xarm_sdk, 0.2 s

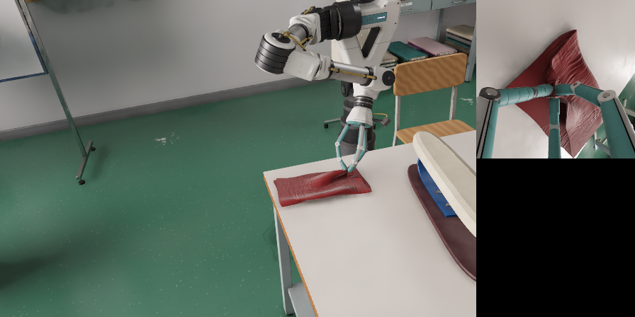R 455 -231 37, 47 -40 -79, 26 -79 56, 4, tips 0 -11 198, 4 -1 200, -9 3 199. Base. Camera 1452 -664 787, -84 7 -53, 16 98 -13
arm.set_servo_cartesian([455.0, -230.7, 37.0, 144.7, -15.4, 29.1])
arm.set_gripper_position(19)
arm.move_thumb(0.0, -10.8, 198.3)
arm.move_index(4.5, -0.5, 199.8)
arm.move_middle(-9.3, 3.2, 199.0)
base.move(0.0, 0.0, 0.0)

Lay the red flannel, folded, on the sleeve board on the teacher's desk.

arm.set_servo_cartesian([449.7, -228.1, 32.9, 142.1, -16.4, 29.8])
arm.set_gripper_position(7)
arm.move_thumb(0.0, -4.3, 196.2)
arm.move_index(-10.4, -6.0, 193.6)
arm.move_middle(4.3, -3.1, 193.9)
